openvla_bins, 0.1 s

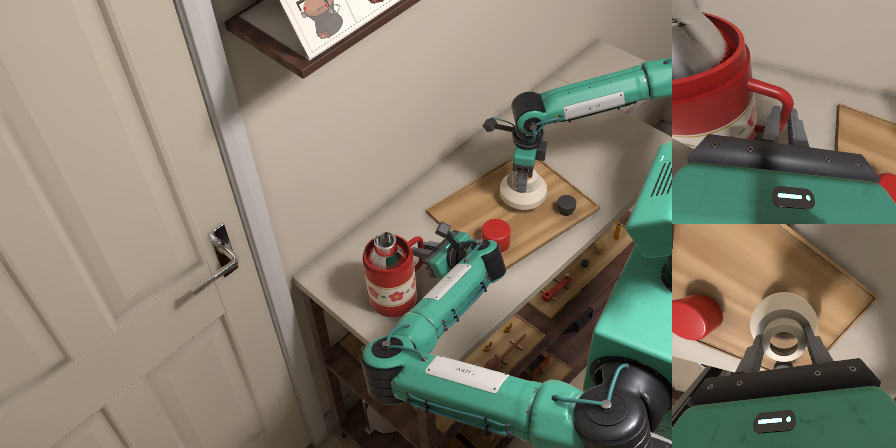R 452 -112 2063, 11 65 75, 28 -75 60, 58. L 191 57 1954, -58 -10 81, 68 -60 41, 12. Base. Camera 1619, -12 -65 -75

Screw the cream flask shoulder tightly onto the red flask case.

114 127 112 128 125 124 115 128 128 128 128 128 128 17 128 128 128
